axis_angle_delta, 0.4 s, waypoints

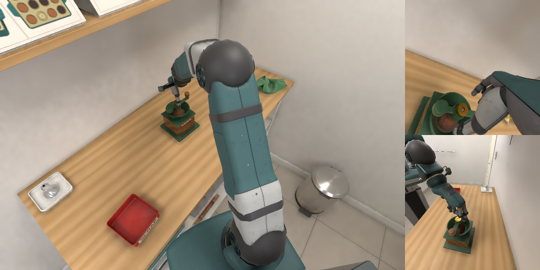R 699 1 204, 0 0 -100, 100 -2 0, 46, tips 15 3 125, 15 86 126, 6 43 75. Camera 10 145 803, 58 -23 -78, -37 -93 0

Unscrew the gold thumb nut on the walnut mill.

position: 0.0 0.0 -2.4; rotation: 0.76 -0.42 0.50 0.3; gripper: 2.7; thumb: 0.0 1.5 0.0; index: 0.0 -1.1 0.0; middle: 0.0 0.0 0.0
